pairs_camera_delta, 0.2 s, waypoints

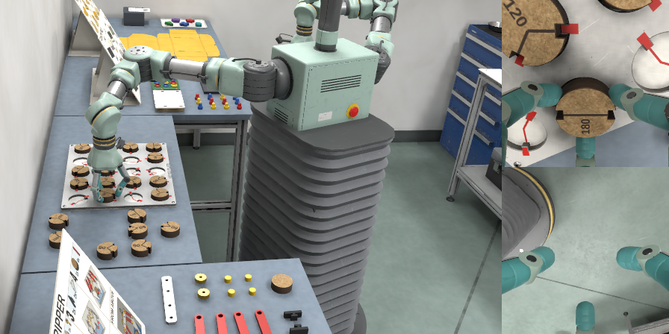R 183 -360 2298, -8 88 47, 67 -30 68, 59, tips 0 -38 147, 33 19 147, -33 19 146. L -409 72 1708, -8 88 47, 98 -3 22, 45, tips 0 30 146, 26 -15 146, -26 -15 146. Base. Camera 932, 8 -88 -47

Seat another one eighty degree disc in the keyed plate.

R: position x=+0 y=+0 z=+0 grip=+1 thumb thumb_x=+0 thumb_y=+0 thumb_z=+0 index index_x=-1 index_y=-1 index_z=+0 middle middle_x=+1 middle_y=+0 middle_z=+0 | L: position x=+0 y=+4 z=+3 grip=-15 thumb thumb_x=+0 thumb_y=-12 thumb_z=-4 index index_x=-15 index_y=+9 index_z=-6 middle middle_x=+16 middle_y=+9 middle_z=-7 | base forward=+0 left=+0 turn_left=+0.0
